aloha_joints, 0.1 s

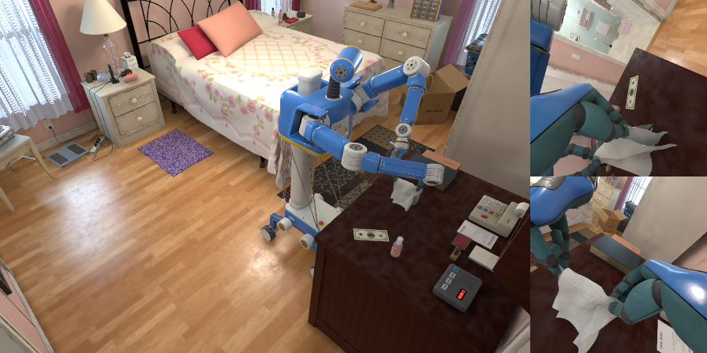R joints 89 38 -80 50 136 -83 -60, 631 -68 1001, -24 -3 -97, -3 100 -2, 0, tips 14 41 122, 21 55 124, 4 57 124. L joints 129 42 -126 116 24 -5 73, 513 -65 994, 39 -6 -92, -4 100 -8, 0, tips 13 -41 125, 16 -53 126, 6 -45 63. Torso joints 569. Base. Camera 1011 -1387 2121, -55 51 -66, 69 72 -2
[2.254, 0.726, -2.196, 2.017, 0.411, -0.084, 1.281, 0.00, 0.013, -0.041, 0.125, 0.016, -0.053, 0.126, 0.006, -0.045, 0.063, 1.561, 0.660, -1.400, 0.875, 2.378, -1.446, -1.054, 0.00, 0.014, 0.041, 0.122, 0.021, 0.055, 0.124, 0.004, 0.057, 0.124, 0.569, 0.000, 0.000, 0.000]

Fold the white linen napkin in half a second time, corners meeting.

[2.191, 0.774, -2.151, 2.017, 0.378, -0.069, 1.258, 0.00, 0.016, -0.059, 0.118, 0.020, -0.033, 0.118, 0.006, -0.045, 0.063, 1.515, 0.705, -1.352, 0.923, 2.409, -1.397, -1.077, 0.00, 0.016, 0.050, 0.119, 0.020, 0.049, 0.121, 0.004, 0.054, 0.123, 0.569, 0.000, 0.000, 0.000]
